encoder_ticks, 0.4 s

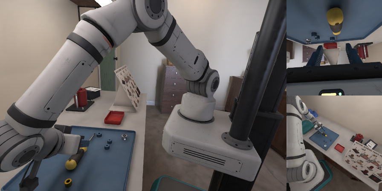R joints -60 54 86 -36 83 -28, 417 362 864, 24 -76 -60, 95 30 1, 56. Torso joints 484. Base. Camera 85 629 1164, 35 -88 -31, -92 -38 6
1361,2662,3030,1635,2995,1731,56,484,0,0,2048

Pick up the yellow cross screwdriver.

1350,2699,2975,1615,3051,1721,56,484,0,0,2048
